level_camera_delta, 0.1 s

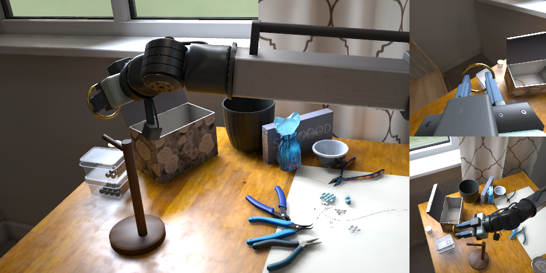R -211 311 794, -62 47 63, 71 0 70, 31. Camera 572, -4 45 89, 100 8 0

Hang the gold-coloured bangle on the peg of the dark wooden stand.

R488492479503500503507
